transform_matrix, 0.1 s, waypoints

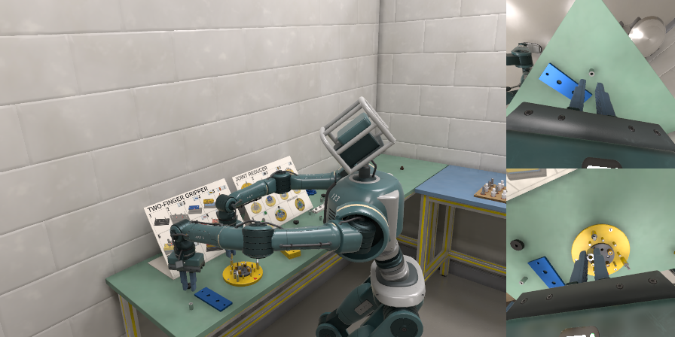R 518 43 87, -1 -1 -100, -59 -81 1, 12. L 591 278 90, 0 0 -100, 100 -1 0, 19. Base. Camera 63 1309 861, 25 -92 -31, -97 -24 -6
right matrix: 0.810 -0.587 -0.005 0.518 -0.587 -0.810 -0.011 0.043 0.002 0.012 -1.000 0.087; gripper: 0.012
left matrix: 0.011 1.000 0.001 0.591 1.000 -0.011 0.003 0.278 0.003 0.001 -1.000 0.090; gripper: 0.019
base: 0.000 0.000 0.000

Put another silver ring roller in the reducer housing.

right matrix: 0.809 -0.588 -0.003 0.519 -0.588 -0.809 -0.007 0.042 0.002 0.007 -1.000 0.080; gripper: 0.000
left matrix: 0.011 1.000 0.000 0.591 1.000 -0.011 0.000 0.277 0.000 0.000 -1.000 0.090
